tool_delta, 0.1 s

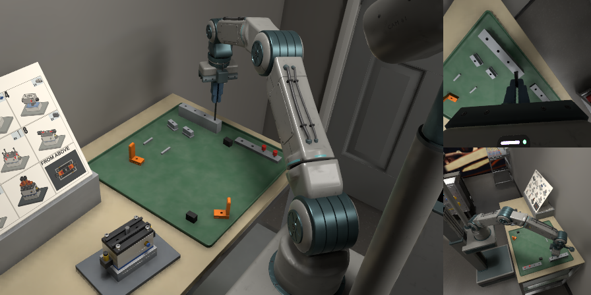R 48 795 1261, 1 100 -3, 94 0 33, 4. Base. Camera 922, 5 62 79, 100 -8 0

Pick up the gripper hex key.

R499500456500500500496 B500500500
